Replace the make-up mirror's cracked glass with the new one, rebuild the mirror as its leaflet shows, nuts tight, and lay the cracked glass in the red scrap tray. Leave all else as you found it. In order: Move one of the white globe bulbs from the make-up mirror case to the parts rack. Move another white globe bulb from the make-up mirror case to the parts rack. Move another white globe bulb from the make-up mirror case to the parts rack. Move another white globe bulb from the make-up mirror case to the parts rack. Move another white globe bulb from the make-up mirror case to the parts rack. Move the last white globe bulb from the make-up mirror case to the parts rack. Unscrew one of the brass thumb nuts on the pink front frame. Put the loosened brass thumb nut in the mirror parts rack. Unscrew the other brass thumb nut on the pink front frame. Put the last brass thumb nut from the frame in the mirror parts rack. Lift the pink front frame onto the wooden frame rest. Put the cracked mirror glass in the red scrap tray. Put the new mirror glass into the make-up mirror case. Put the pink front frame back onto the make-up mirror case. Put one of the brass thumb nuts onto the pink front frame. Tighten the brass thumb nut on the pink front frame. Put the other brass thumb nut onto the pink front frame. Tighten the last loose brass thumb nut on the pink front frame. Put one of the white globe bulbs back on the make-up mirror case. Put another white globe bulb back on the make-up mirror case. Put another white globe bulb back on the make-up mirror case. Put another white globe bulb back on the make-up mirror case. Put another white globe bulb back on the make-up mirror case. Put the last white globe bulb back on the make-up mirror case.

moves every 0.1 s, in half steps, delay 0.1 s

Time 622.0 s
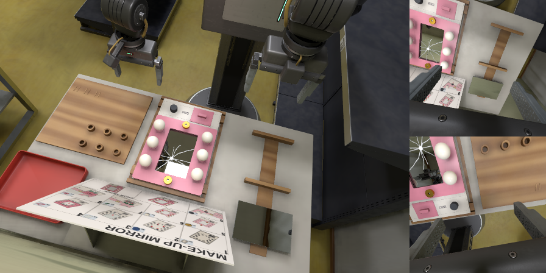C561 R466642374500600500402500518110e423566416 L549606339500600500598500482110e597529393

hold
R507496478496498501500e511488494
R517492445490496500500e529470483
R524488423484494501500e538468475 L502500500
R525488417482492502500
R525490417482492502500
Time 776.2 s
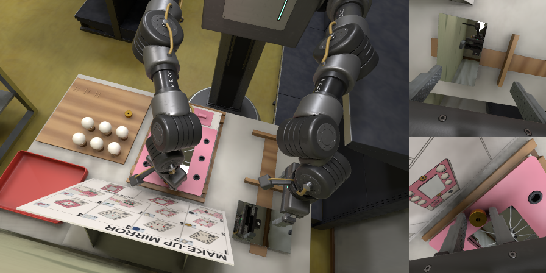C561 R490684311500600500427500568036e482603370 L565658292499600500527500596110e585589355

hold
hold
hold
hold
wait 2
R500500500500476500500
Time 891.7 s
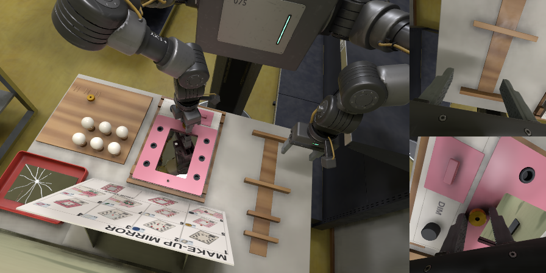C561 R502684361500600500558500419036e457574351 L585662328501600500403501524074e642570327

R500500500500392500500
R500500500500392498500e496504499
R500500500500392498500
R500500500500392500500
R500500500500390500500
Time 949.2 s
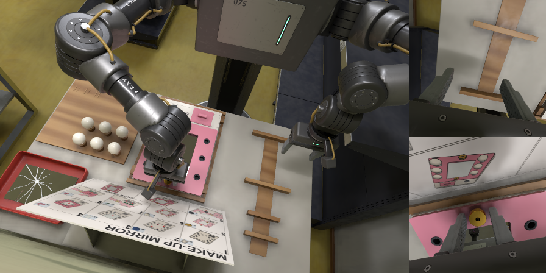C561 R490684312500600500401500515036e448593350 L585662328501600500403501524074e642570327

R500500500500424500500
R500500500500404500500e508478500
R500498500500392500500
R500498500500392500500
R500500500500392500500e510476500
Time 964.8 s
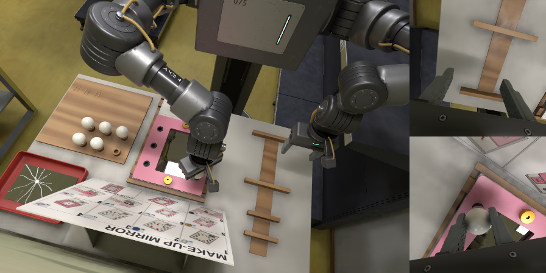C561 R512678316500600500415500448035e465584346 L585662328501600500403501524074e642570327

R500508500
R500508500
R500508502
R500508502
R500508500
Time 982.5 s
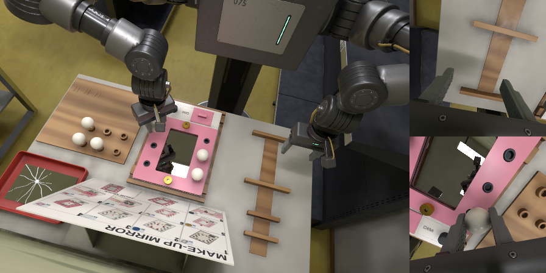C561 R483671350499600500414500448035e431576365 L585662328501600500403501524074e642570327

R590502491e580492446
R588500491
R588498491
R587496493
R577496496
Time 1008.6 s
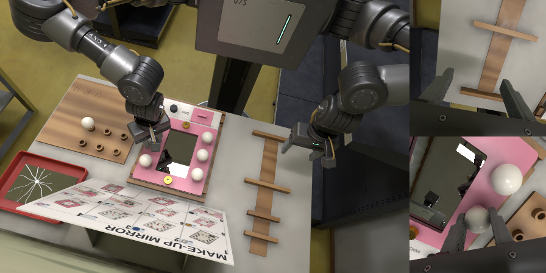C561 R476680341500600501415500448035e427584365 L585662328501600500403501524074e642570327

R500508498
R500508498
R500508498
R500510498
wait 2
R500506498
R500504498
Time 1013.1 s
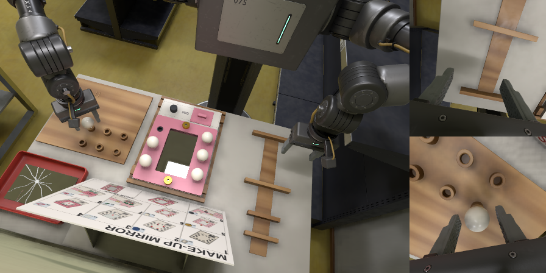C561 R422683357500600501415501447056e399590407 L585662328501600500403501524074e642570327

hold
hold
R500500500498500500494
hold
hold
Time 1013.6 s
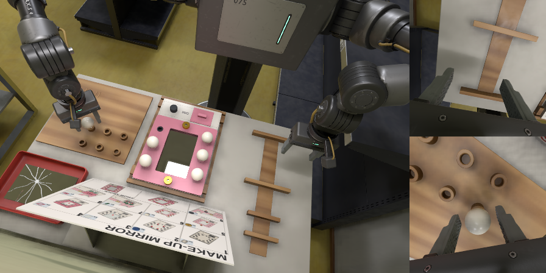C561 R422683357500600500415500447050e398591407 L585662328501600500403501524074e642570327

R500498500500500500494
hold
R500500500500500500494
hold
R500500500500500500494
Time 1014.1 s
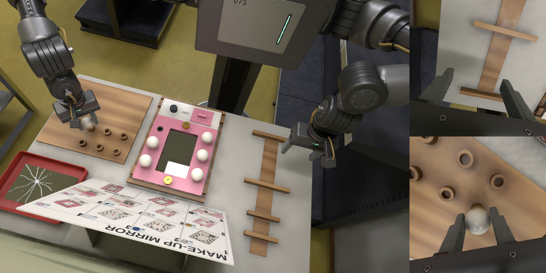C561 R422683357500600500415500447038e398591407 L585662328501600500403501524074e642570327

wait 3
R500500500500500500494
hold
hold
R500480500
R502458502
R519446502
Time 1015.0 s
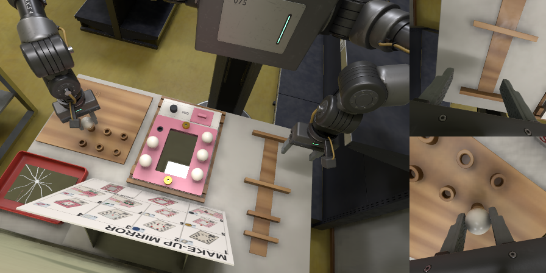C561 R422680357500600500415500447035e398589408 L585662328501600500403501524074e642570327

R541446501
R567462498
R585484498e524470450
R594496498502500500500
R596496500
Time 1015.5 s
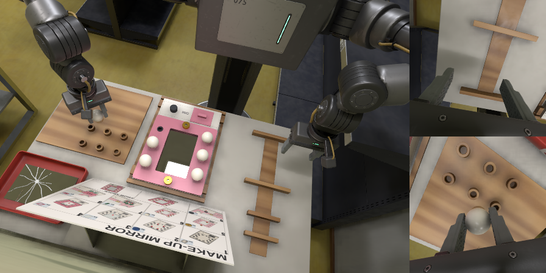C561 R438671357499600500415499448035e403582399 L585662328501600500403501524074e642569327

R597498502
R597500502e545482433
R595500502
R595500502
R586500500
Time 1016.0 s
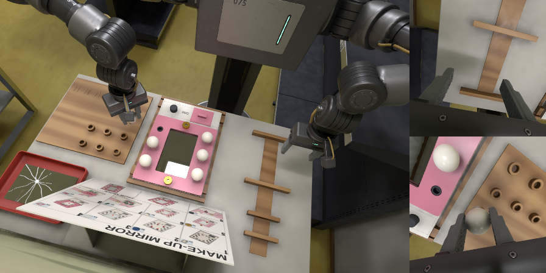C561 R464670357499600500415500448035e416577380 L585662328501600500403501524074e642570327

R574502500
R556510502e545494453
R539520502
R523526501
R508528500
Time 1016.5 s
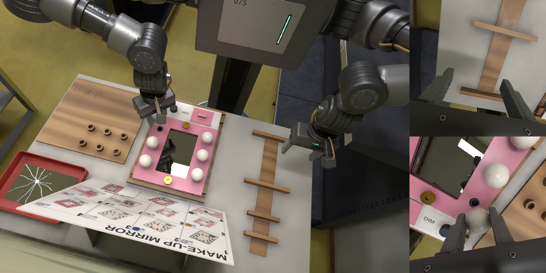C561 R480673357500600500415500448035e427578368 L585662328501600500403501524074e642570327

R500518500
hold
hold
hold
R500500500
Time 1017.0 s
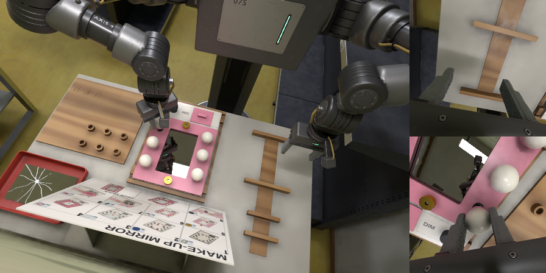C561 R480676357500600500415500448035e427580367 L585662328501600500403501524074e642570327

R498504500
R500508498
R500510498
R500510500
R500510500
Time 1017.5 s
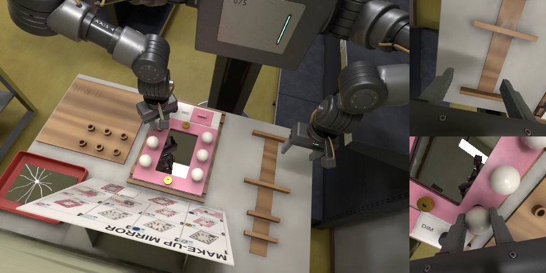C561 R480678357500600500415500448035e427582366 L585662328501600500403501524074e642570327

R500508500
R500508500
R500508500
R502508500
R502506500
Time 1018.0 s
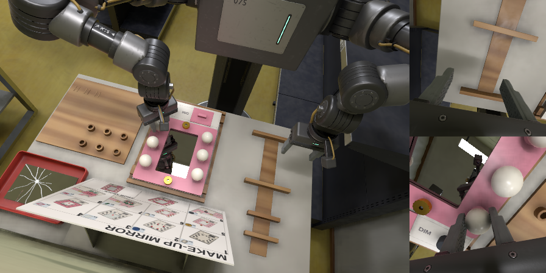C561 R480681357500600500415500448035e427584366 L585662328501600500403501524074e642570327

R500506500
R500508500
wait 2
R502504500
R502502500
R502500500
R502498500
hold
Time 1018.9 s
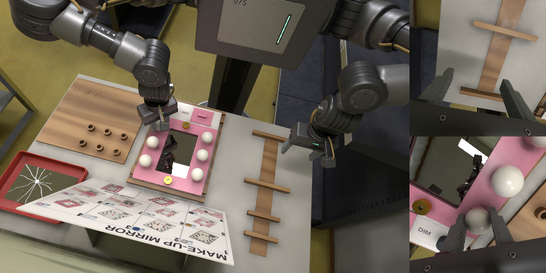C561 R480681357500600500415500448035e427584366 L585662328501600500403501524074e642570327

R502496500
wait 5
R502496500500500500521
hold
hold
R500498500
hold
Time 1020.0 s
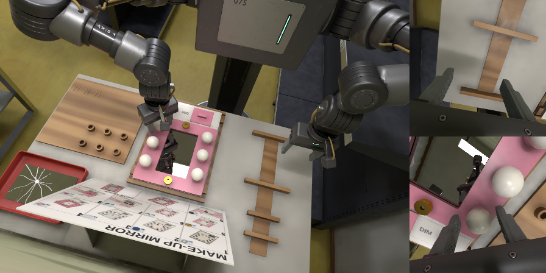C561 R480680357500600500415500448056e427583366 L585662328501600500403501524074e642570327

hold
hold
hold
R500482500 L500500500500500500509
R498462500 L500500500500500500518
R488450501
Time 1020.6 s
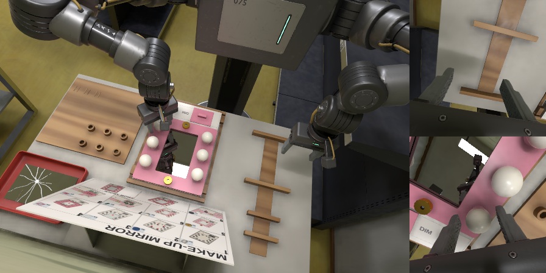C561 R480678356500600500415500448056e427580367 L585662328501600500403501524074e642570327

R475446497 L500498502500500500522
R452454494e461468556
R430464491 L500500500500500500509
R418476491
R414482492500500500510
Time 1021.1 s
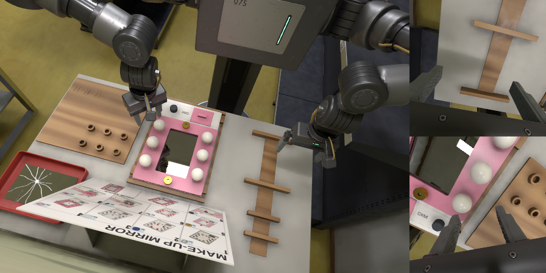C561 R468665355500600500415500448056e416574382 L585662328501600500403501524110e642570327

R415486496
R418486499500500500521e462504561
R416486502
R415488504500500502511e476492558
R415492506
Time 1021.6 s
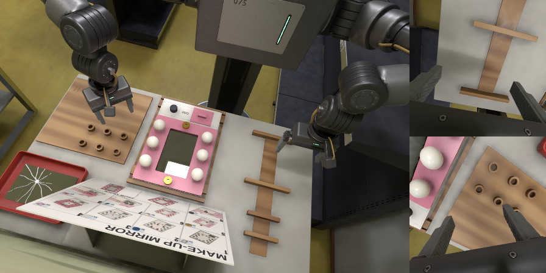C561 R445662355501600500415501447084e405575400 L585662328501600500403501524110e642570327

R419492503500502502511
R427494504
R437494503500500500511e486506532
R448494505
R458494505498500502500
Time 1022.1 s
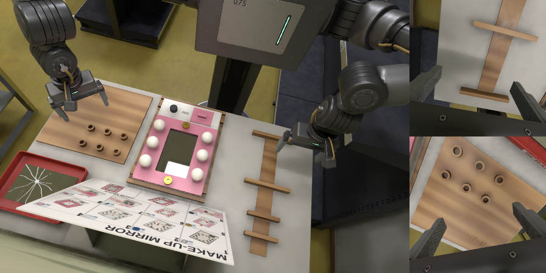C561 R425660356501600501415501448110e401578410 L585662328501600500403501524110e642570327

R476496503
hold
hold
hold
hold
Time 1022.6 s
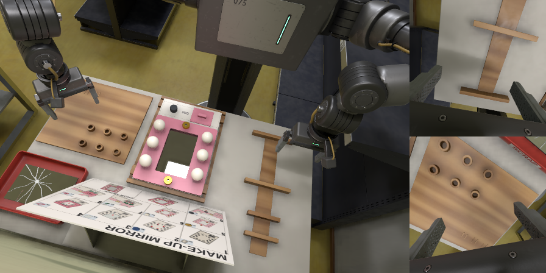C561 R420659356500600500415500448110e400578412 L585662328501600500403501524110e642570327

hold
hold
hold
hold
hold
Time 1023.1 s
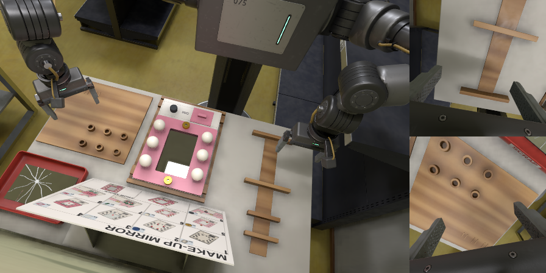C561 R420659356500600500415500448110e400578412 L585662328501600500403501524110e642570327

hold
hold
hold
hold
hold
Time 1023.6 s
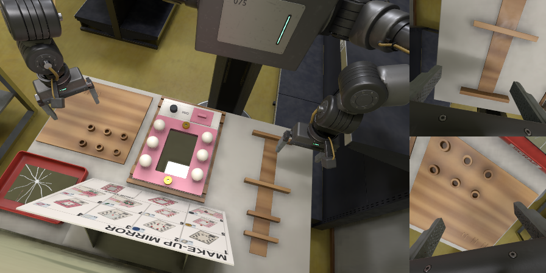C561 R420659356500600500415500448110e400578412 L585662328501600500403501524110e642570327

done
